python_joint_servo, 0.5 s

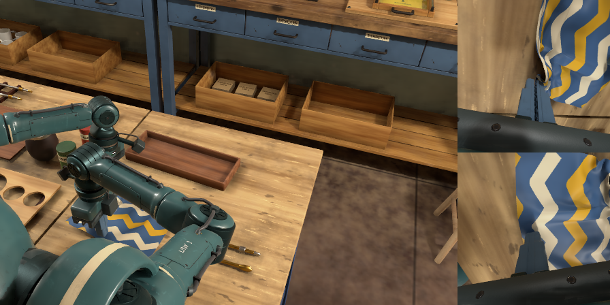R joints 62 4 -81 84 61 -93 -14, 412 56 17, 0 0 -100, 100 1 0, 0. L joints 70 17 -78 59 78 -93 -48, 531 116 22, -20 0 -98, -98 -1 20, 2. Torso joints 388. Base. Camera -148 -415 816, 74 23 -63, 33 -94 4
right.servo_j([1.083, 0.075, -1.418, 1.466, 1.070, -1.621, -0.236])
right.gripper.move(0.000)
left.servo_j([1.214, 0.291, -1.366, 1.027, 1.363, -1.625, -0.846])
left.gripper.move(0.002)
torso.move(0.388)
base.move(0.000, 0.000, 0.000)

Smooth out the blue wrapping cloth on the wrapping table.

right.servo_j([1.072, 0.072, -1.426, 1.456, 1.061, -1.608, -0.240])
left.servo_j([1.214, 0.289, -1.366, 1.023, 1.364, -1.625, -0.849])
left.gripper.move(0.000)
